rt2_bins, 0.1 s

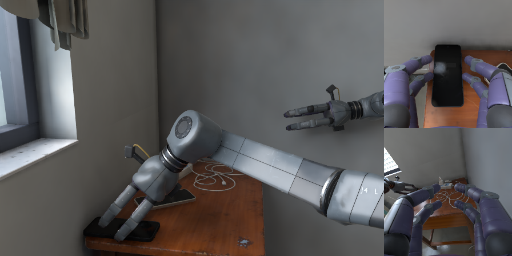R 564 -49 926, 62 76 -18, 72 -65 -27, 29, tips 22 -25 176, 22 24 176, -22 24 176, -22 -24 176. L 527 562 777, 46 46 -76, 70 -71 0, 70, tips 22 45 176, 22 -44 176, -22 -44 176, -22 45 176. Camera -128 812 1132, 81 -55 -21, -56 -83 0

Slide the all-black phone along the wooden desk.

0 128 128 128 128 128 128 205 128 128 128 128 128 128 128 128 128 128 128 128 128 128 128 128 128 128 71 128 134 128 128 122 128 128 119 128 128 136 128
